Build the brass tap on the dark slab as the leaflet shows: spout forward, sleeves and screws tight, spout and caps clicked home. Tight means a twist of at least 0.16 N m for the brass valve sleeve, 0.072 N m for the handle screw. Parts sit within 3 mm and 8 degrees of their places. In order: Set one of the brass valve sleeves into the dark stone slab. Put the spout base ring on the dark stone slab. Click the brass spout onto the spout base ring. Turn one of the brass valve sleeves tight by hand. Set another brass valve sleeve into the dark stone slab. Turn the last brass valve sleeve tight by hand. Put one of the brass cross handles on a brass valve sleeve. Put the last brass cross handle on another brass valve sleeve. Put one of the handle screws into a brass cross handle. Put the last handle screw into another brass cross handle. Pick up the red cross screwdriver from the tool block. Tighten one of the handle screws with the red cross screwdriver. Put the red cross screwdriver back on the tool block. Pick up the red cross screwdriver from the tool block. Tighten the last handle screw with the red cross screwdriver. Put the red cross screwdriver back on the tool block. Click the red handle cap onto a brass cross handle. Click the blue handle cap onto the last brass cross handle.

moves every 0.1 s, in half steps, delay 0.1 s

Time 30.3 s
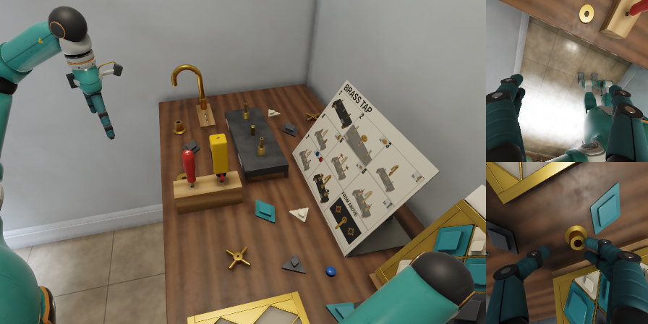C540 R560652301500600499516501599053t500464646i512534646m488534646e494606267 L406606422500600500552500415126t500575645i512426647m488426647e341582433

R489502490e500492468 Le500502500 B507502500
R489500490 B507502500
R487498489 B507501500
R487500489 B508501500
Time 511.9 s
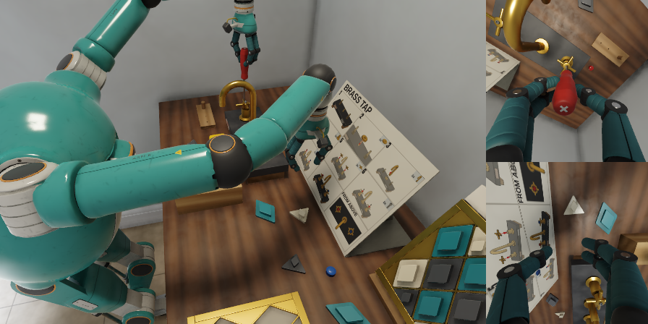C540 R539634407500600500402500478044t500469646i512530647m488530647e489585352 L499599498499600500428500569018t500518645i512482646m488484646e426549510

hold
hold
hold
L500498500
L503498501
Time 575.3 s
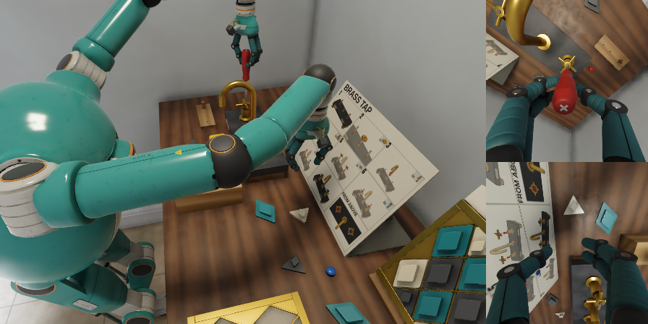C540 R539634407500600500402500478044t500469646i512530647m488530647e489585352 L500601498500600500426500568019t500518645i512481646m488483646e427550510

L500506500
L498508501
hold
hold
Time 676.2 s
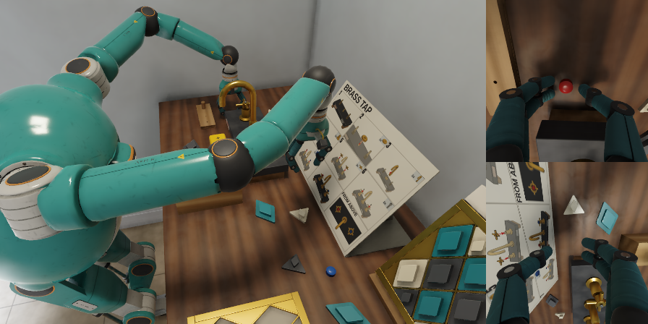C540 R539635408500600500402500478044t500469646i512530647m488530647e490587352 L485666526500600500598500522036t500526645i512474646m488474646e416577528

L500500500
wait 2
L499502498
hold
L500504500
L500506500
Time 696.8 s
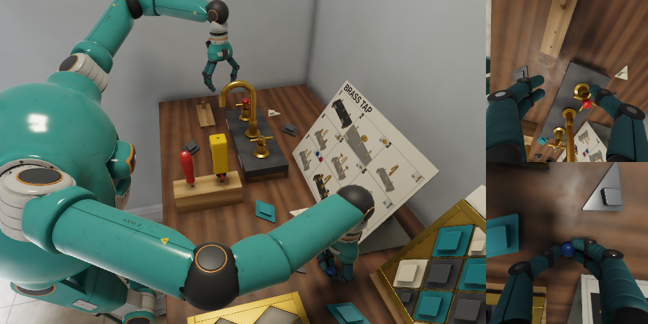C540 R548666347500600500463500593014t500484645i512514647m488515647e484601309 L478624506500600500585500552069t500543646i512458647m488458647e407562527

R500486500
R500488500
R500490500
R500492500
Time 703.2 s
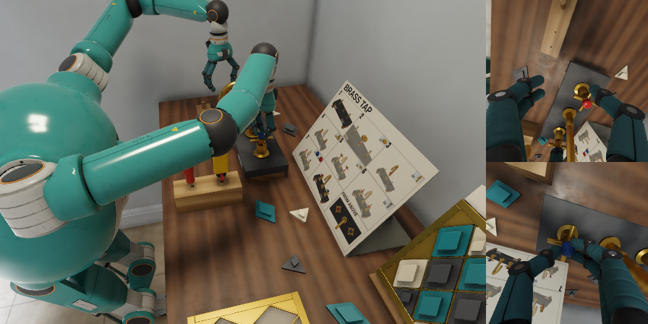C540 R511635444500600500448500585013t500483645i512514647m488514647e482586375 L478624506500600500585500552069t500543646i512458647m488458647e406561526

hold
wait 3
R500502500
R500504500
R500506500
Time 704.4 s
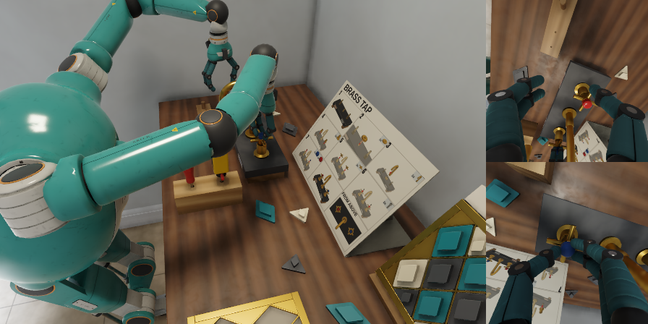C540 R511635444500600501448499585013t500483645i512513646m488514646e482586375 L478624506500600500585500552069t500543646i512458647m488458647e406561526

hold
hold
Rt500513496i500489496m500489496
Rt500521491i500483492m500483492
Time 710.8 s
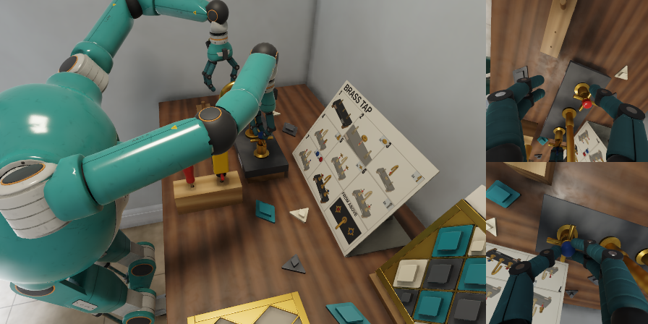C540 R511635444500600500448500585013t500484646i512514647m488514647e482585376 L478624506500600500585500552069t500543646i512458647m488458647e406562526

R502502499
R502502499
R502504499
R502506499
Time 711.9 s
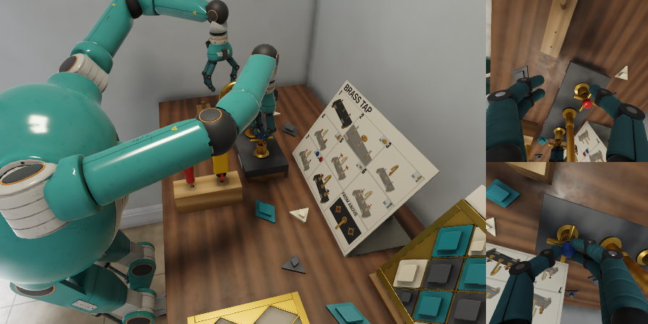C540 R511636444500600500448500585012t500484645i512513646m488514646e482586375 L478624506500600500585500552069t500543646i512458647m488458647e406562526

R502508499t500526486m500479491
R502510499i500478490
R501514502
R500518500
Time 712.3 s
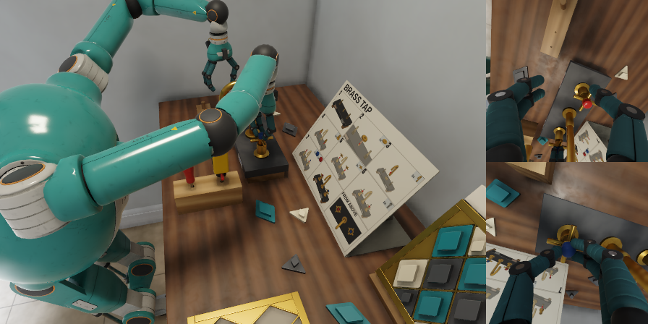C540 R511636444500600500448500585011t500485645i512513646m488514646e482586375 L478624506500600500585499552069t500543646i512458647m488458647e406562526

R500520500
R501522502
R501524502i500480491m500480491
hold
R499526503
hold
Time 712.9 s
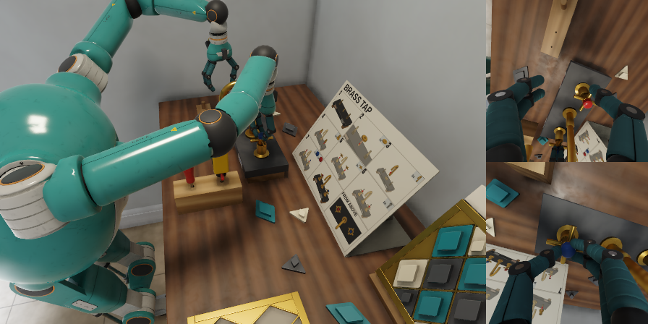C540 R511636444500600500448500585011t500484645i512513645m488513646e482586375 L478624506500600500585500552069t500543646i512458647m488458647e406562526

hold
R498524501
R498522501
R500518500
R500516500
R500512500
R500508500
R500506500
hold
R500506500
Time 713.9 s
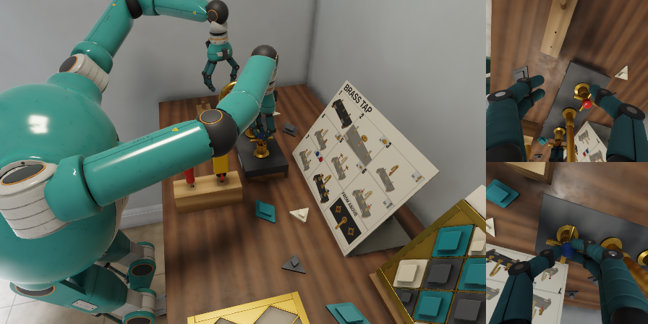C540 R511636444500600500448500585012t500484645i512513646m488514646e483586375 L478624506500600500585499552069t500543646i512458647m488458647e406562526

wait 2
Rt500521490i500484494m500484494
Rt500516494i500489496m500489496
Rt500512495i500491497m500491497
Rt500510497i500493498m500493498
Rt500509497i500494498m500494498
Rt500507498i500495499m500495499
Rt500507498i500496499m500496499
Rt500506498
Rt500505498i500497499m500497499
R500506500
R500504500
R500502500t500505499
R500500500
hold
R498498501i500497499m500497499
hold
R500498500
hold
R501498502
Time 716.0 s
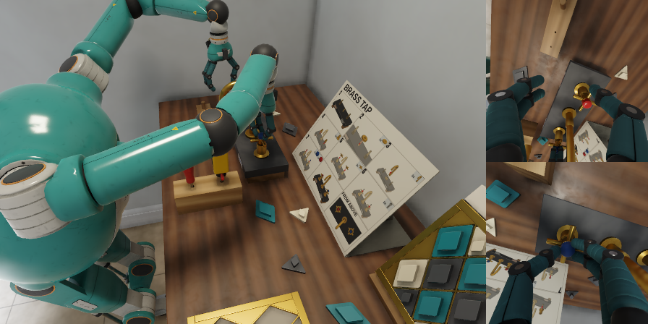C540 R511636444500600500448500585015t500483646i512514646m488515647e482586376 L478624506500600500585500552069t500543646i512458647m488458647e406562526

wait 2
R500498500t500504498i500498499m500498499
Rt500501500i500499500m500499500
Rt500499500i500501500m500501500
Rt500498500i500502500m500502500
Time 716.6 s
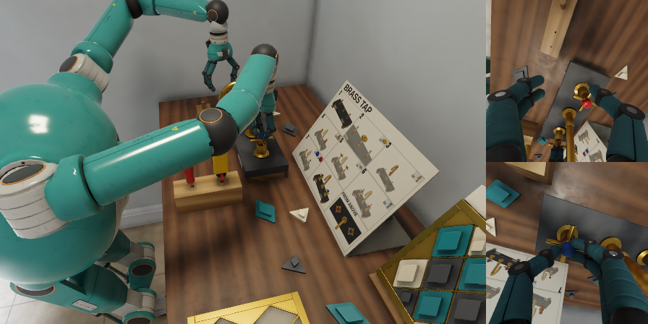C540 R511635444500600500448500585016t500482646i512515647m488515647e482586376 L478624506500600500585500552069t500543646i512458647m488458647e406562526

Rt500497500i500503500m500504500
Rt500496500i500504500m500505500
Rt500489500i500512500m500512500
Rt500488499i500514500m500514500
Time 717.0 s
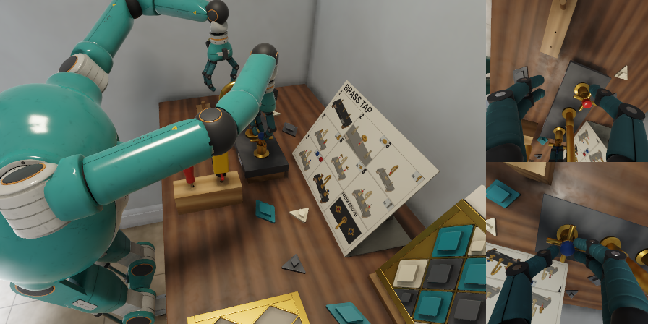C540 R511635444500600500448500585027t500476646i512520647m488521647e482586376 L478624506500600500585500552069t500543646i512458647m488458647e406562526

Ri500512500
hold
hold
hold
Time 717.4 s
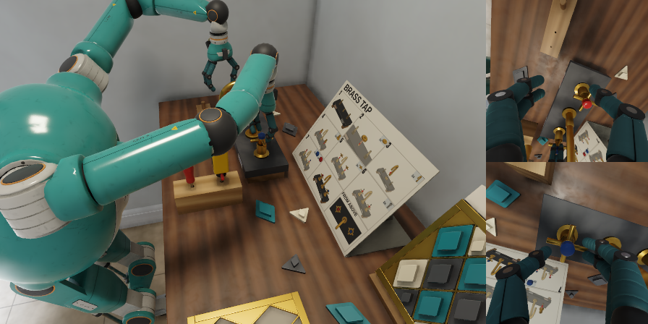C540 R511635444500600500448500585048t500467645i512532647m488532647e482586376 L478624506500600500585500552069t500543646i512458647m488458647e406562526

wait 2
R500486500t500498500i500502500m500501500
R500470500t500496500i500504500m500504500
R497458499
R497454495500498500500t500497500i500504500m500504500
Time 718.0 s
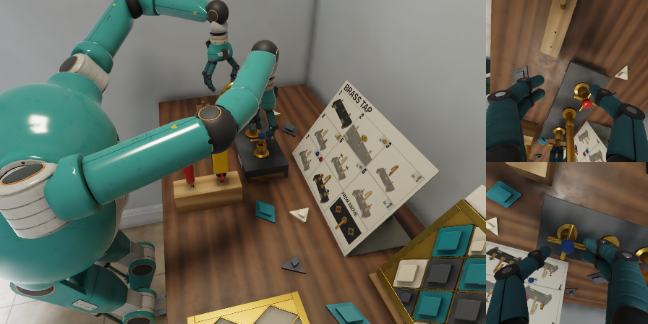C540 R511631444500600500448500585052t500465645i512534647m488534647e482583376 L478624506500600500585500552069t500543646i512458647m488458647e406562526

R503458482500492500500t500497500i500503500m500503500
R509464464500486500500t500496500i500504500m500504500
R515472442500482500500
R517476427500482500500t500497500i500503500m500503500e525486427
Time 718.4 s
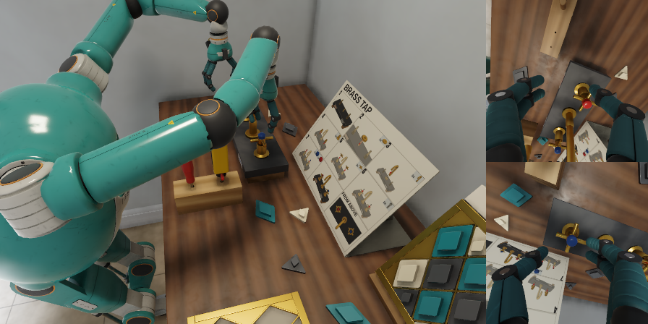C540 R512622439500600500441500581060t500461645i512538647m488538647e484579369 L478624506500600500585500552069t500543646i512458647m488458647e406562526

R518484424500480500500
R516490433500478500500t500498500i500502500m500502500
R516496437499478503500i500502500
R516498437499478503500t500498500i500502500m500502500
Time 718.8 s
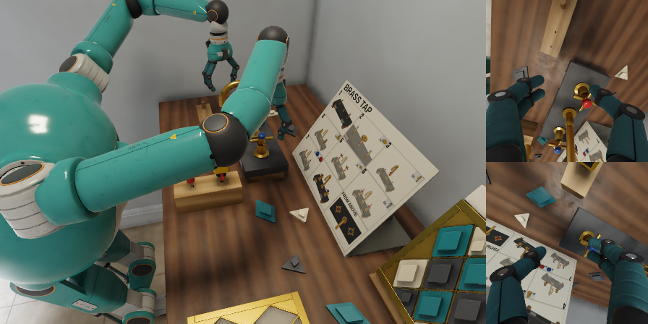C540 R515619423500600500429500571064t500459645i512540647m488540647e488579354 L478624506500600500585500552069t500543646i512458647m488458647e406562526

R515500438500476500500
R513498439500476500500t500498500i500502500m500502500e504498444
R513498435498476501500e499484440
R514500434498476501500
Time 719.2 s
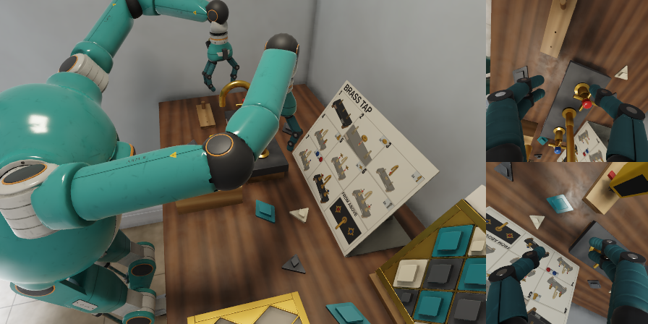C540 R519618409500600500418500557068t500457645i512542647m488542647e489578341 L478624506500600500585499552069t500543646i512458647m488458647e406561526

R513502439500478500500e498496445
R512498446500482500500
R511498459500486500500
R508500470500488500500
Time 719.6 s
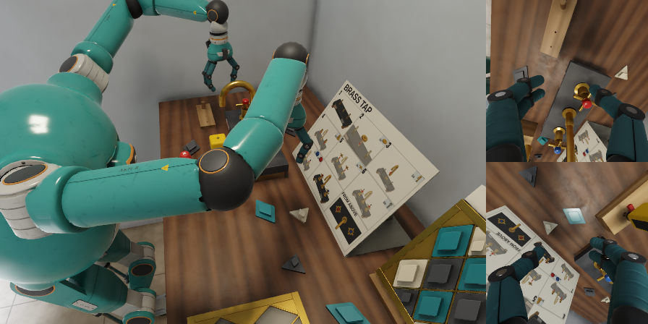C540 R521619396500600500410500544069t500456645i512543647m488542647e489577331 L478624506500600500585500552069t500543646i512458647m488458647e406562526

R504500484
hold
hold
hold
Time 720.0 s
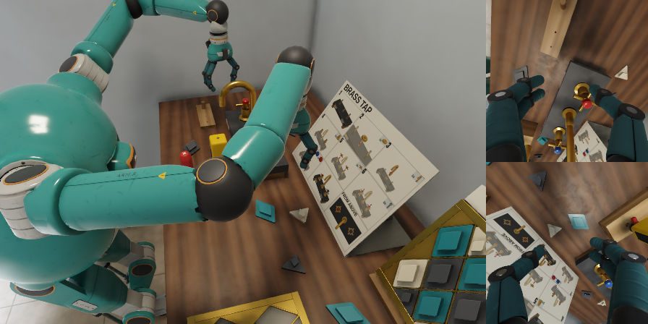C540 R522619393500600500408500540069t500456645i512543647m488542647e489578329 L478624506500600500585500552069t500543646i512458647m488458647e406562526

hold
hold
hold
hold
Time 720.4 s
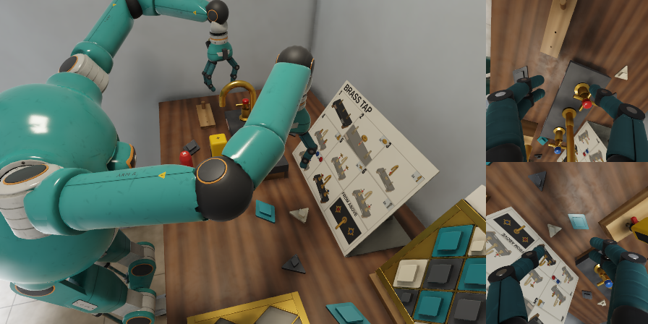C540 R522618393500600500408500540069t500456645i512543647m488542647e489578329 L478624506500600500585500552069t500543646i512458647m488458647e406562526

hold
hold
hold
hold
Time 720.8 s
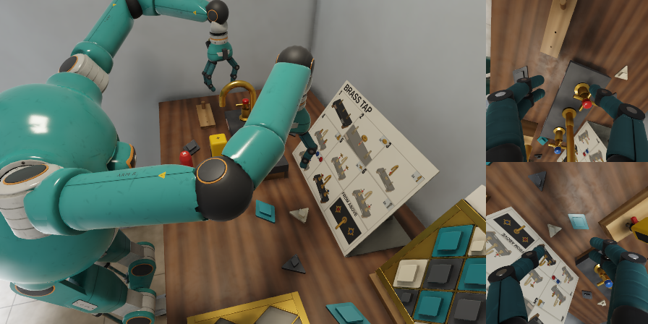C540 R522618393500600500408500540069t500456645i512543647m488542647e489578329 L478624506500600500585500552069t500543646i512458647m488458647e406562526

done
